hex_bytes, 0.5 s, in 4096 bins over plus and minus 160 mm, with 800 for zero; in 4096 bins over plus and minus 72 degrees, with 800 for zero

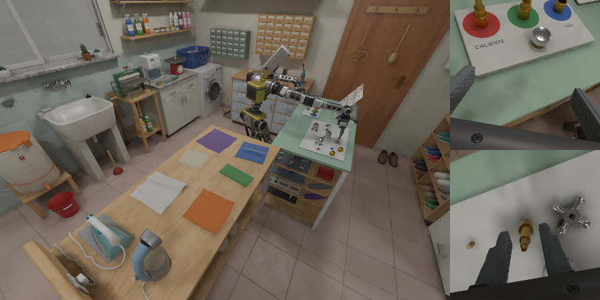R 992 876 1323, 14 98 -11, -62 0 -78, 32. L 872 845 2015, 34 63 -70, -90 0 -43, 110. Base. Camera 1797, 0 63 78, 100 -1 0

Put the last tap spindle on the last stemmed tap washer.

7D98088AB800800800CC0800800800800800800000800800800
